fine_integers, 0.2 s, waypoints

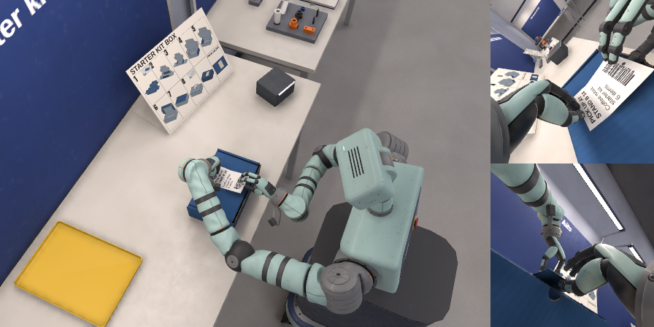R 507 -21 906, 93 -4 -37, 36 -17 92, 17, tips 14 22 104, 21 51 105, 4 51 105. L 615 -17 889, 0 -3 -100, -3 100 -3, 5, tips 17 -32 104, 18 -50 105, 3 -50 105. Base. Camera 234 584 2137, 21 -47 -86, -91 -41 0
50744,-2128,90618,16324,13448,10742,1680,1394,2157,10449,2083,5114,10534,419,5079,10495,61457,-1656,88938,-520,31405,-478,537,1675,-3159,10422,1760,-4953,10541,289,-4958,10525,0,0,0

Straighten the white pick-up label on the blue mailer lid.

49532,-2159,90773,16332,13450,10745,1654,1224,2250,10359,1883,5114,10534,416,5098,10498,61522,-1583,88418,-535,31397,-487,1019,1175,-2659,10522,1727,-4953,10543,379,-4957,10525,-9,-8,1
